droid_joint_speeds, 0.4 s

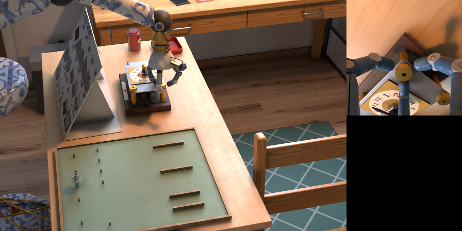R joints -11 68 -31 54 32 66 153, 680 -28 85, -1 0 -100, -98 -18 0, 33, tips 0 -24 132, 22 13 133, -21 12 132. Torso joints 582. Base. Camera 427 -1663 1183, 14 79 -59, 98 -19 -2

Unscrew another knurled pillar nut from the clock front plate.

[0.00, 0.00, 0.00, 0.00, 0.00, 0.00, 0.00, 0.84, 0.000, 0.012, 0.003, -0.013, -0.008, 0.000, 0.012, -0.005, 0.002, 0.000, 0.000, 0.000, 0.000]
